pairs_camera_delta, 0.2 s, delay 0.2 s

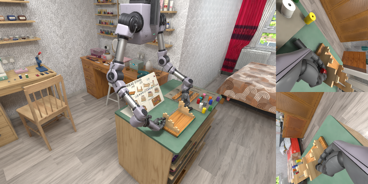R 181 204 1024, 69 -35 63, 45 89 0, 3, tips 15 37 125, 21 56 125, 5 53 123, -12 57 122, -30 57 109. L 378 106 1206, -68 36 -64, -46 -89 -1, 7, tips 14 -36 123, 22 -60 125, 5 -56 124, -12 -43 56, -28 -40 51. Base. Camera 1510, 2 -87 -49

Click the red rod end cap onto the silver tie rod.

R: position x=+1 y=-2 z=+0 rotation rx=+0.2 ry=+0.1 rz=-0.2 grip=+1 thumb thumb_x=+0 thumb_y=+1 thumb_z=-1 index index_x=+0 index_y=+0 index_z=+0 middle middle_x=+0 middle_y=+6 middle_z=+4 ring ring_x=+0 ring_y=+0 ring_z=+0 little little_x=+0 little_y=+0 little_z=+0 | L: position x=+0 y=+0 z=-1 rotation rx=-0.5 ry=+0.0 rz=+0.0 grip=-7 thumb thumb_x=+7 thumb_y=-33 thumb_z=-18 index index_x=-2 index_y=+22 index_z=-10 middle middle_x=+0 middle_y=+14 middle_z=-7 ring ring_x=+0 ring_y=+0 ring_z=+0 little little_x=+0 little_y=+0 little_z=+1
